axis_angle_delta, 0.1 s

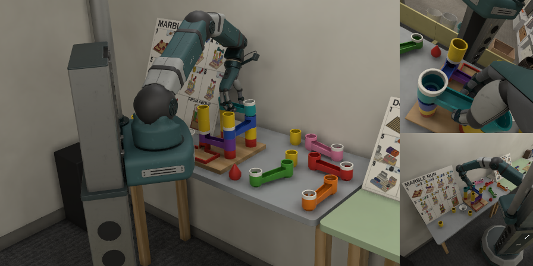R 375 438 162, 28 -14 -95, -83 -53 -16, 26, tips 15 25 124, 21 64 125, 4 67 125. Base. Camera -5 -1346 855, 12 91 -40, 99 -16 -6

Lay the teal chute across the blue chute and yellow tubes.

position: 0.0 0.0 -0.3; rotation: 0.62 -0.78 0.02 0.6; gripper: 0.8; thumb: 0.0 1.5 -0.4; index: 0.0 -0.8 -0.2; middle: 0.0 -0.6 -0.2
base: 0.0 0.0 0.0
